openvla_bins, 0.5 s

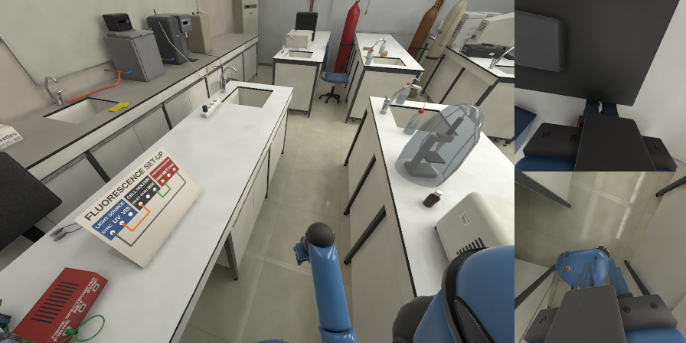R 175 327 729, -2 65 76, 98 -14 14, 31. L -793 474 598, 0 73 68, -8 -68 73, 11. Base. Head -11 43. Camera 801, 0 -73 -69

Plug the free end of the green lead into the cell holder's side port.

128 128 128 128 128 128 83 119 128 128 128 128 128 0 128 128 128 128 128
